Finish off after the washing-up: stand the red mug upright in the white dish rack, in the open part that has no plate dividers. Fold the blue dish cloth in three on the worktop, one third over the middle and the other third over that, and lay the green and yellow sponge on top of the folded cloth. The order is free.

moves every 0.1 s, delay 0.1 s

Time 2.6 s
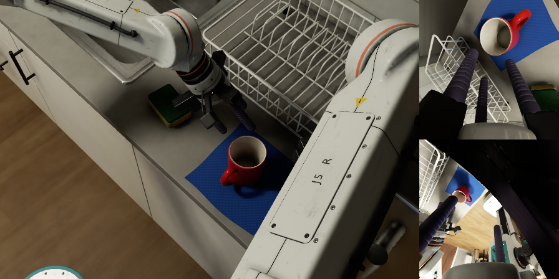C560 R548653319500600500572500430116e492605238 L518703373551585487416546470060e390634403

hold
hold
hold
L500503499
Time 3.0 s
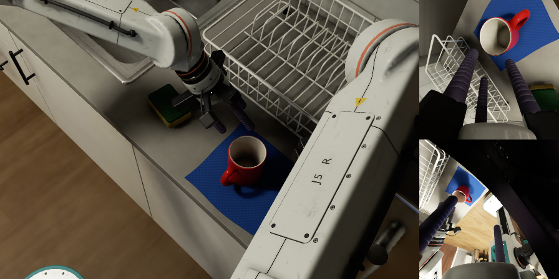C560 R548653319500600500572500430116e492605238 L518703373551585487416546470060e390633403

L503508498
L507516497
L511522497
L512523496
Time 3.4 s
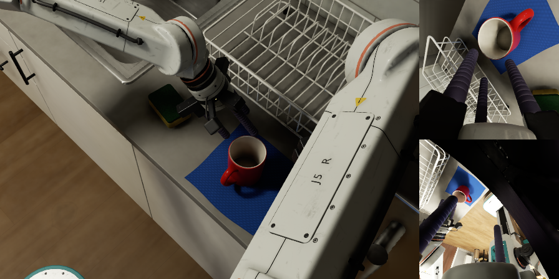C560 R548653319500600500572500430116e492605238 L521710372551585487416545470060e394637402

L511521497
L509517497e514516497
L507514498
L505508498
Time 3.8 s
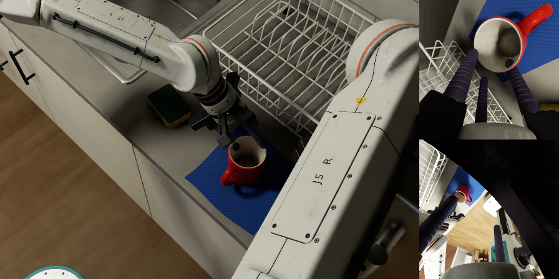C560 R548653319500600500572500430116e492605238 L526719371551585487416545470060e400642400

L502504499
hold
L498499500
L498499500500500499460
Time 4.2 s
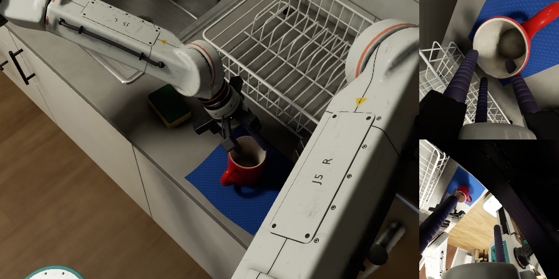C560 R548653319500600500572500430116e492605238 L527720370551585487416546470060e401643400

L498499500500500500460
L498499500500500500460
L499498500500500500468
hold
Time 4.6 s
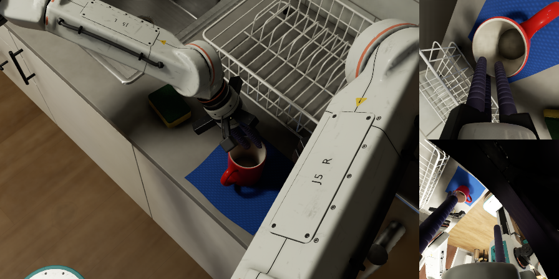C560 R548653319500600500572500430116e492605238 L527720370551585487416546470011e401643400

hold
hold
L498494499
L498489500
L499477500
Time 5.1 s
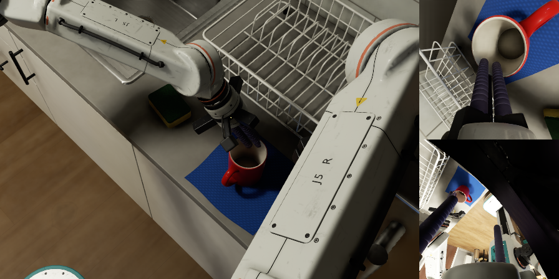C560 R548653319500600500572500430116e492605238 L527719370551585487416546470011e400642399

L498466499
L498456500e497489497
L498452500e497489497
L498453500e498488495
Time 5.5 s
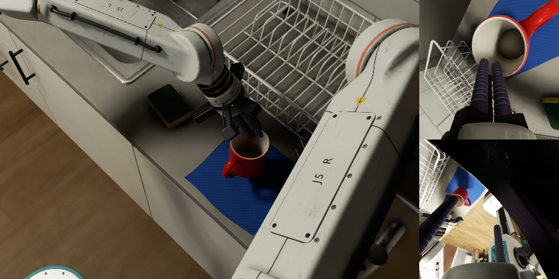C560 R548653319500600500572500430116e492605238 L527704370551585487416546470011e398635398

L498456500e499489494
L499467499
L499479499
L498489500
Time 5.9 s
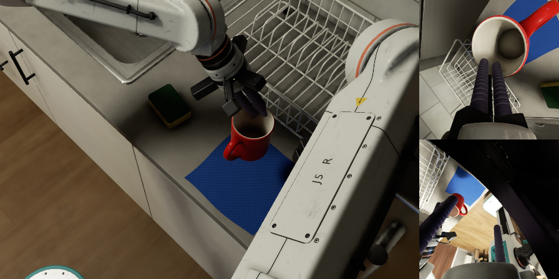C560 R548653319500600500572500430116e492605238 L527688370551585487416546470011e397630396

hold
hold
hold
L498493505499497501500
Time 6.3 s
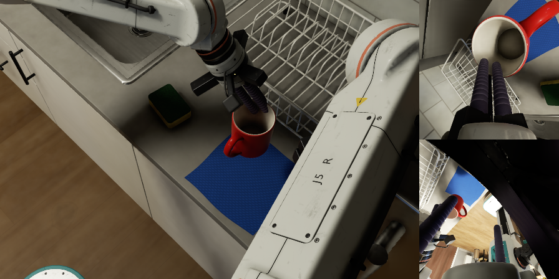C560 R548653319500600500572500430116e492605238 L527686370551585487416546470011e397630396

L497487513499493502500
L496482526499486504500
L495480537499479505500
L495484546500473505500
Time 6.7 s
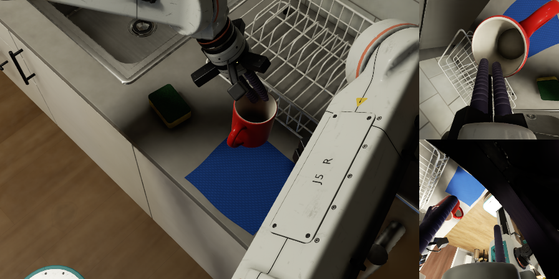C560 R548653319500600500572500430116e492605238 L527681379549587494420541456011e397625392

L495491553501470505500e510495485
L495496555501469503500e513500487
L494498557501468501500e514502488
L494498557503468499500e516504487
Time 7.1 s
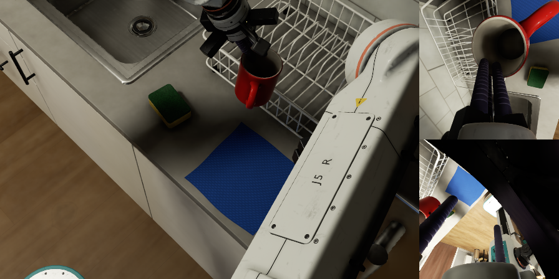C560 R548653319500600500572500430116e492605238 L525678403541590516446538425011e401623386

L494498556504468498500e518508487
L494501551504471497500e519512489
L495506544504475495500e517515493
L496516533503481496500
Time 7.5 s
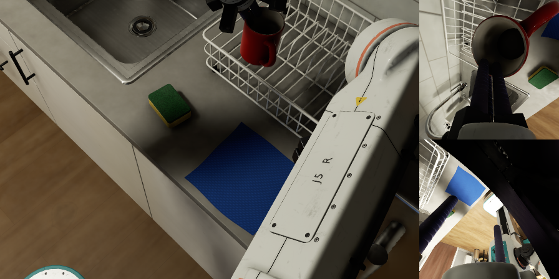C560 R548653319500600500572500430116e492605238 L524679426532587537486543411011e407626382

L496524522502488497500
L497532511502494498500
L497538503501498499500
L497539499
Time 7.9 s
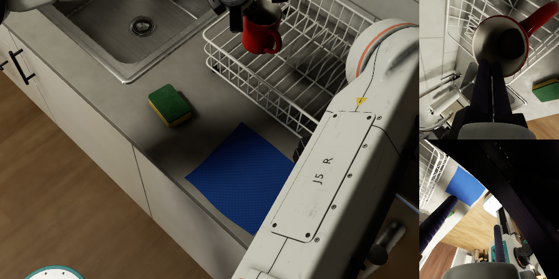C560 R548653319500600500572500430116e492605238 L523691435528585545503546411010e409630383

L498538499
L498534499e505517507
L498528499
L498520500
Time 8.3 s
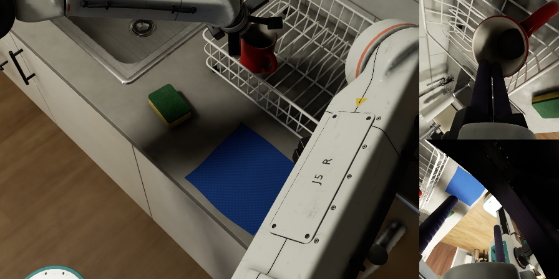C560 R548653319500600500572500430116e492605238 L523708435528585545503546411010e410635385

L498514499
L498507499
L498504499500500499518
hold
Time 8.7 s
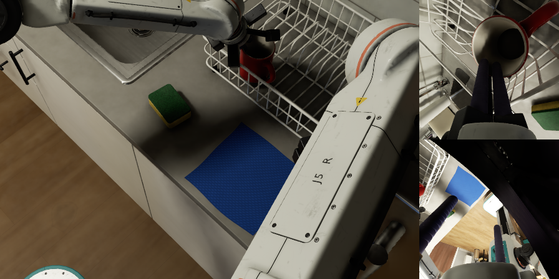C560 R548653319500600500572500430116e492605238 L523714435528585545503546411010e411636385

hold
hold
hold
hold
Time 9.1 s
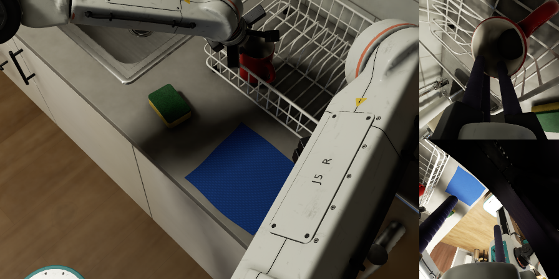C560 R548653319500600500572500430116e492605238 L523715435528585545503546411029e411636385

hold
hold
L497495499
L496489496
L493479493
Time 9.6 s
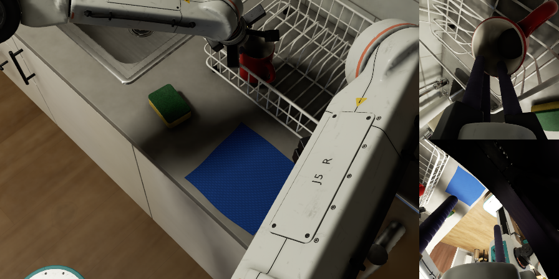C560 R548653319500600500572500430116e492605238 L523713434528585545503546411029e410634385

L492470489
L492467481499502502500
L493469472498504505500e496490495
L496478460496508508500
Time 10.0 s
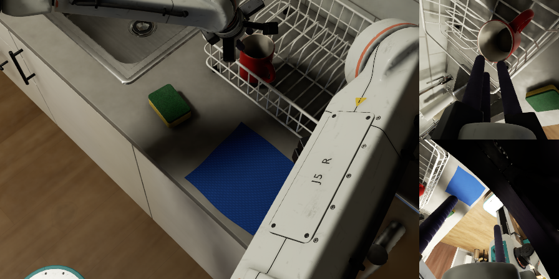C560 R548653319500600500572500430116e492605238 L520700426527586543499545411029e406626382

L499488450494512511500
L502495444493514513500
L502497441492515513540
L502502440491516512540
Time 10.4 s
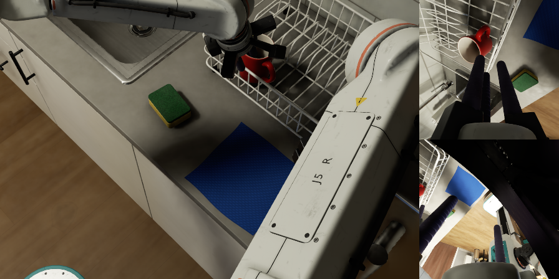C560 R548653319500600500572500430116e492605238 L521696402519594529473534410032e410626377

L501506442490516512540
L501511443490516511540e522524487
L502514443490516509539e522525486
L501516445490516508500e521525484
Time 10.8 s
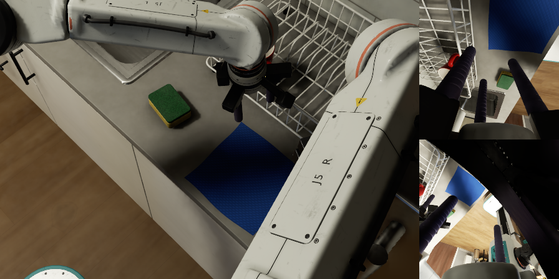C560 R548653319500600500572500430116e492605238 L522701376508599512447514416093e418633371

L501515449491515507500e521525482
L500511462493511506500
L499506476495507503500
L498502489497503501500
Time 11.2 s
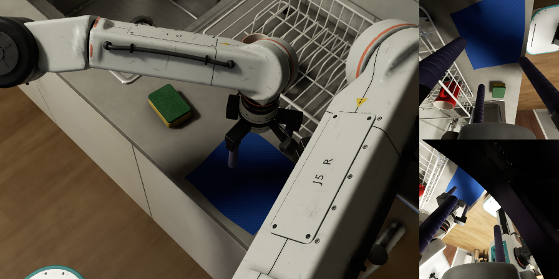C560 R548653318500600500572500430116e492605238 L524706359500600501433501426108e424640365

hold
hold
hold
L498505500
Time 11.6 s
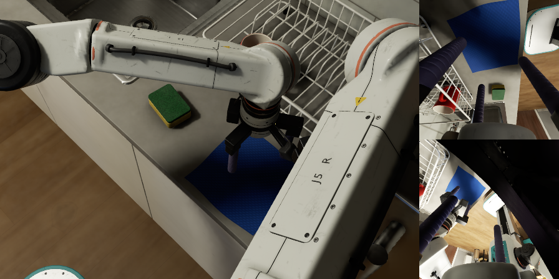C560 R548653319500600500572500430116e492605238 L523706359500600500432500426108e424640365

L498512500
L498522500
L498531500
L498536500
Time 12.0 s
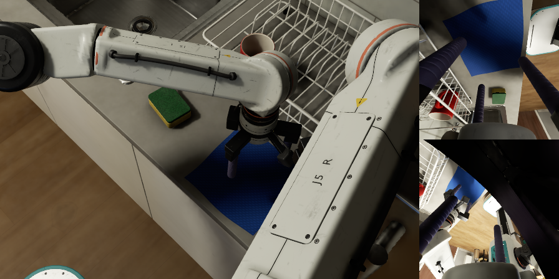C560 R548653319500600500572500430116e492605238 L523716359500600500432500426108e425643366

L499536500
L498534500e505521503
L498529500e504520503
L498523500
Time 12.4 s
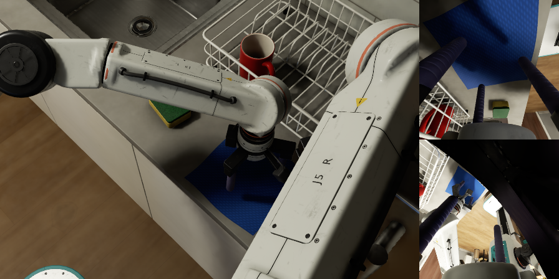C560 R548653319500600500572500430116e492605238 L524732359500600500432500426108e426650368

L498517500
L498510500
L498505499
L496502497
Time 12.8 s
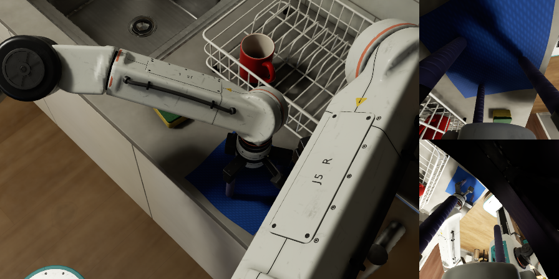C560 R548653319500600500572500430116e492605238 L524737359500600500432500426108e427652368

L492501495500501500500
L487501491
L484501488500501500500
L482502486500501500500
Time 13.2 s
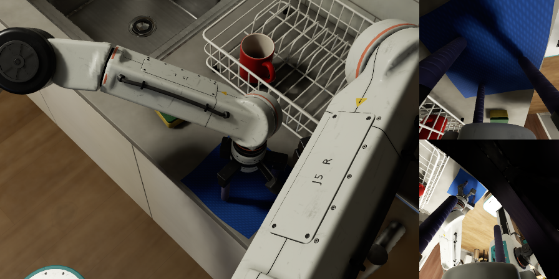C560 R548653319500600500572500430116e492605238 L519737355500600500432500427108e425648370

L482502486500502500500
L486502489
L491502493e498501504
L494502496
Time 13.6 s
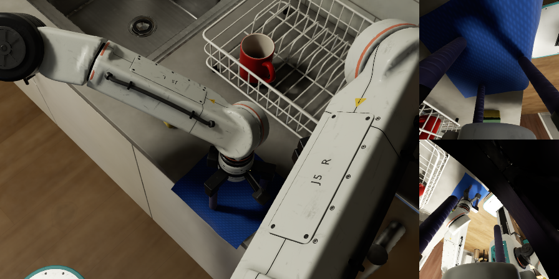C560 R548653319500600500572500430116e492605238 L514737351500600500430500428108e422643372

hold
hold
hold
hold
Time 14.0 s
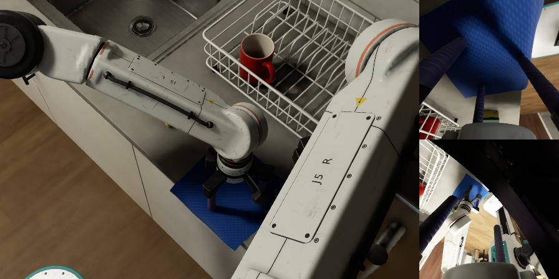C560 R548653319500600500572500430116e492605238 L514737351500600500430500428108e422643373

hold
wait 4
L498497500
L497492499
L493485494502500498500
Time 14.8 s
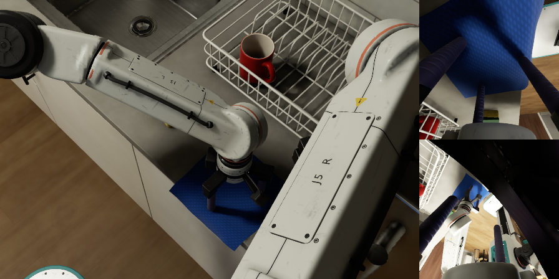C560 R548653319500600500572500430116e492605238 L514736350500600500430500428108e422643373

L487482489505500495500
L482486484508500492500
L479492480510500490500e487467489
L483496484507500493500e492481494
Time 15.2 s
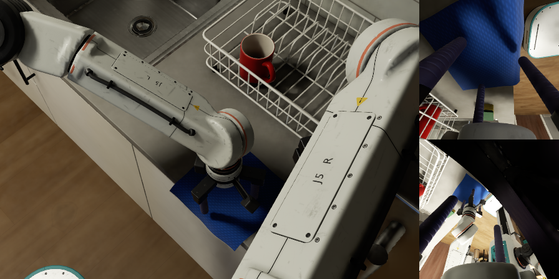C560 R548653319500600500572500430116e492605238 L508731345509599509431513429108e416628370

L492498493e498503507
L498500500500500500500e502517516
Le503521518
Le503521517
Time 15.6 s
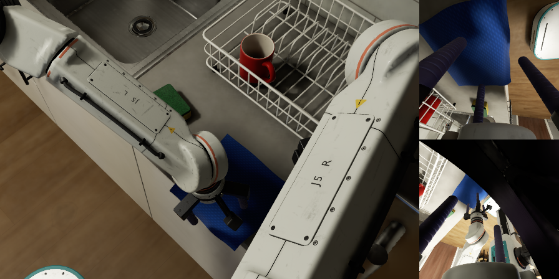C560 R548653319500600500572500430116e492605239 L505730342514598514431519430108e415631375

L498498499e502522516
Le502523514
Le503524513
Le503524512
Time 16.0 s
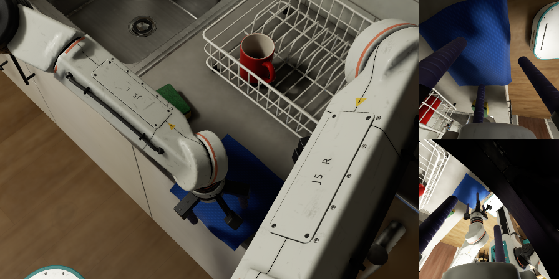C560 R548653318500600500572500430116e492605238 L505730342514598514431519430108e415640382

Le503524511
Le502526511
Le502525509
Le502524507
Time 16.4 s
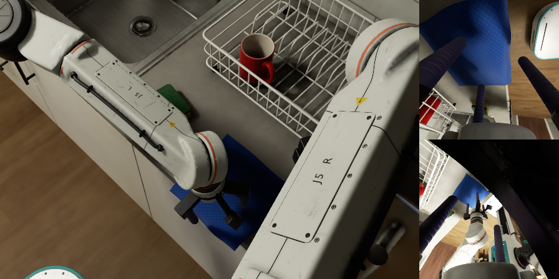C560 R548653319500600500572500430116e492605238 L505730342513598513431519430108e416650387

Le503527506
Le503528505
L497501498502500498508e501521504
L489505491509500492500e500508502
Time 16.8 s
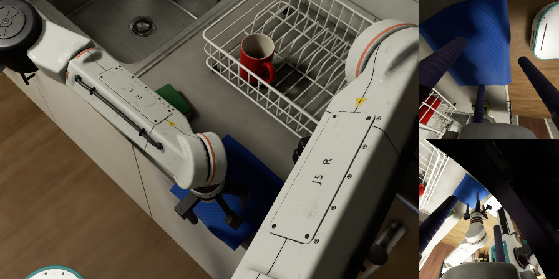C560 R548653319500600500572500430116e492605238 L505730342514598514432519430108e416660389

L482509483515500486500e501493497
L483513483518500482500e504489492
L488517488519500481500e509490485
L494517495520500481500e514494478
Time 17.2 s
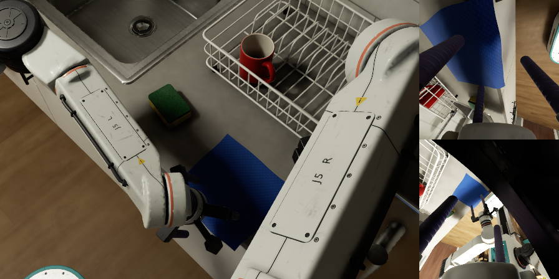C560 R547653318500600500572500430116e492605238 L499735336535587535439549437116e418656386

L498515500520500481500e516504477
L503510504518500483500e515507478
L506505508515500485500e513504478
L509497511512500488500e508500485
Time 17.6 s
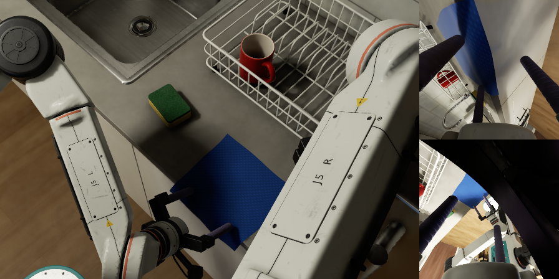C560 R548653319500600500572500430116e492605239 L500742336555561557457579456116e424657376

L509491511508500493500e503499494
L505485507503500497500
L501480502
L499477500
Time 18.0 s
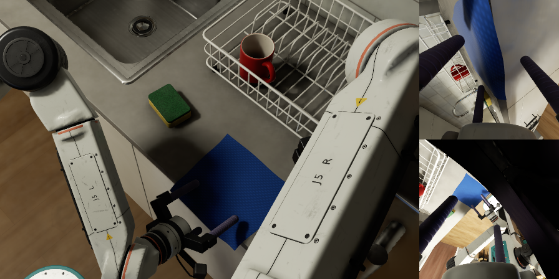C560 R548653319500600500572500430116e492605239 L504737340561550562465586464116e424654375

L498478500e496491503
L501480503e496495505
L505484507e496497506
L508487510499500501500e495499508
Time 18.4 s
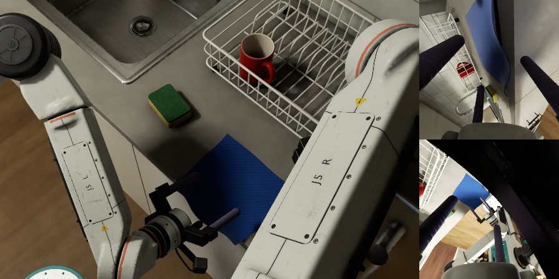C560 R548653319500600500572500430116e492605239 L504728341560550562465586464116e422650377

L510491512497500503500e494502511
L511495513495500505500
L512498513493500506500e493501512
L512502513491500508500e493503512
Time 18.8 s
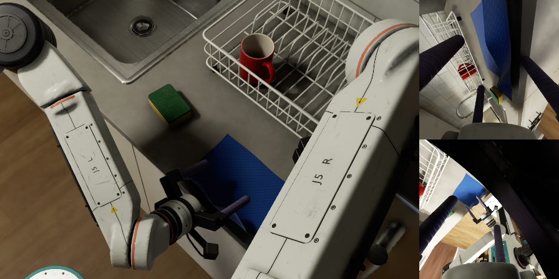C560 R548653319500600500572500430116e492605239 L510725346557557559460582459116e419649382

L511504513490500509500e494509513
L510507512489500510500e495514513
L508507511489501510500e497516511
L506503507490501509500
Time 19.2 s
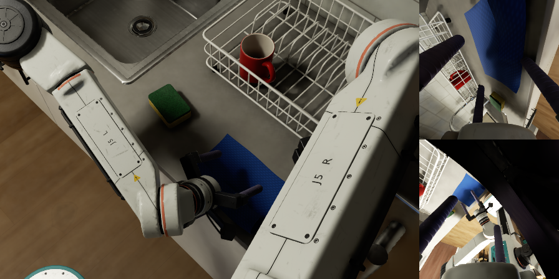C560 R548653319500600500572500430116e492605238 L515728352547574549449568447116e417654387

L504495505491499507500
L501483502491496504500
L498471499490492502500e498492500
L495467498486484502500e499489497
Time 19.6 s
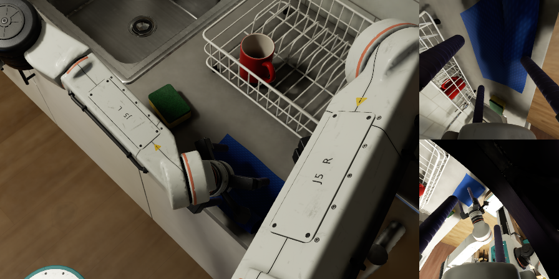C560 R548653319500600500572500430116e492605238 L517724354538584539446554436116e415652388

L495469497481478503500e500488495
L495474496479475504500e502489493
L494479496479472506500e504491490
L494485495481471507500e507496488
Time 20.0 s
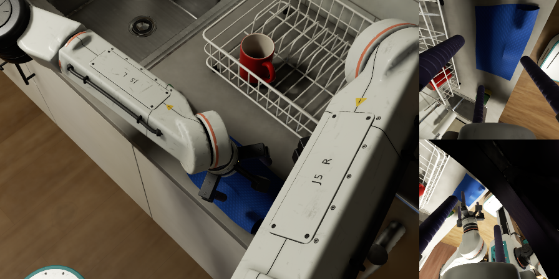C560 R548653319500600500572500430116e492605238 L515712352523595523471529409116e415646385

L494491495483471508500e509499487
L494496495484472510500e509501486
L494498496486475510500e511504486
L495499497491481508500e509505488
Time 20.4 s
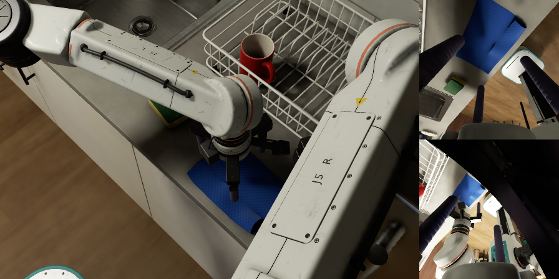C560 R548653319500600500572500430116e492605238 L513708350503600503512503401116e419646380

L496499498495488506500
L497499499497494503500
hold
hold
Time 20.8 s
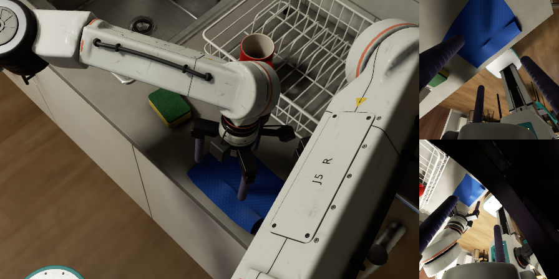C560 R548653319500600500572500430116e492605238 L513708349496600495528497404116e420646378

hold
L499505500
L499512500
L498522500
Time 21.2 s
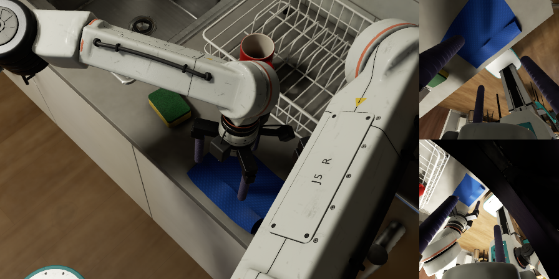C560 R548653319500600500572500430116e492605238 L513710349496600495527497404116e420648379

L498530500500501500500e504519503
L499535500e504523503
L499535500e504522502
L499530500e503519501
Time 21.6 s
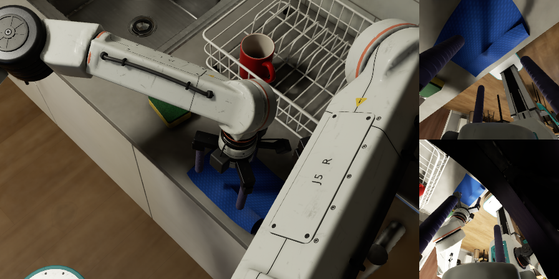C560 R548653319500600500572500430116e492605238 L513725349495600495527497404116e421656381

L498524499
L498518499
L499513500
L499508501
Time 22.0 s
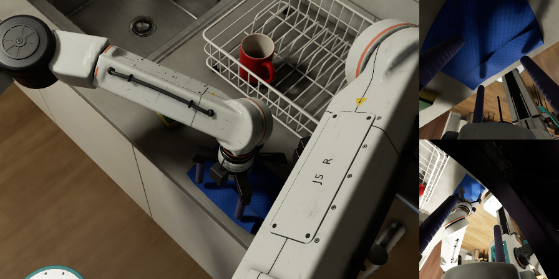C560 R548653319500600500572500430116e492605238 L513735349495600496526497404116e422660381

L498505501500501499500
L498503502500505499500
L498502503500510500500
L497502506500519501500e501513500
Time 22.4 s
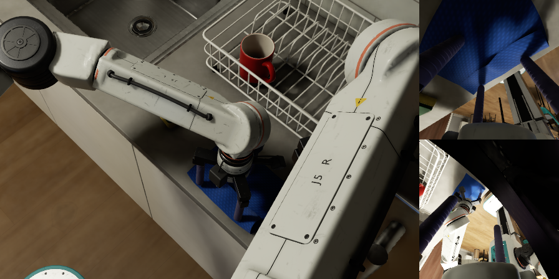C560 R547653319500600500572500430116e492605238 L513736350496600496521497402116e422661381

L496502509500527501500e502515501
L496502511499531501500e500514502
L497502511500533501500e501515500
L498502511500534501500
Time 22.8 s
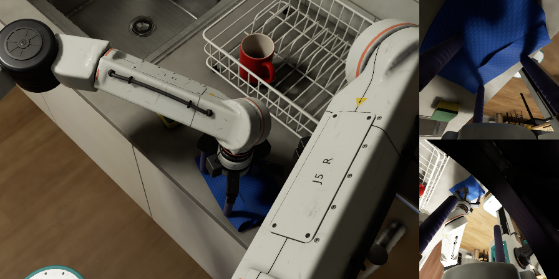C560 R548653319500600500572500430116e492605238 L512736354495600498481497402116e421665383

L499502512500534501500
L499502512500534501500e501514499
L499502510500534500500
L500502509500533500500
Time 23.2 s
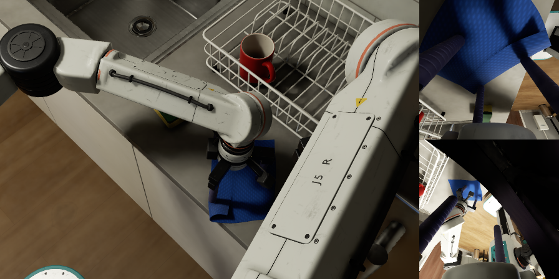C560 R548653319500600500572500430116e492604238 L513736359495600501435497424116e421670384

L501502509500533501500e504512495
L503502508501534501500e504513494
Re501502505 L504502507501534501500e504512493
L504502507501534501500e505513492
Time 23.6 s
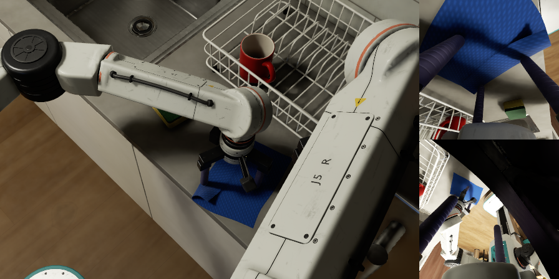C560 R548653319500600500572500430116e492605239 L515736362496600503406498466116e421674384

L505502507501534500500
L506502505501534500500
L506502504501534501500
L507502503501534500500e506511490
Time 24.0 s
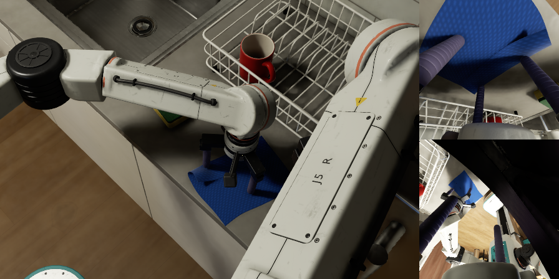C560 R547653319500600500572500430116e492604238 L518736365498600505401497517116e423676381

L507502501501534500500e505512490
L507502501501534500500e507507489
L507502499501534500500e504506490
L505502496501533500500e505507490
